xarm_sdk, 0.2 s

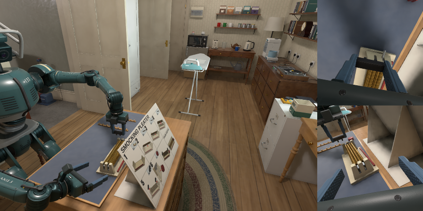R 662 -160 959, 27 92 -28, 96 -29 0, 110. L 603 132 945, 0 0 -100, 100 10 0, 51. Base. Camera 1064 -587 1534, -27 85 -45, 95 32 2
right.set_servo_cartesian([662.2, -159.5, 958.7, -179.6, -73.9, 72.9])
right.set_gripper_position(850)
left.set_servo_cartesian([603.0, 132.3, 945.3, -179.8, 0.0, 95.5])
left.set_gripper_position(393)
base.move(0.0, 0.0, 0.0)

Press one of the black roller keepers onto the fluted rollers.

right.set_servo_cartesian([662.2, -159.4, 958.7, -179.5, -73.9, 72.9])
left.set_servo_cartesian([624.6, 122.9, 943.8, -179.9, 0.1, 95.5])
left.set_gripper_position(316)
base.move(0.1, 0.0, 0.0)
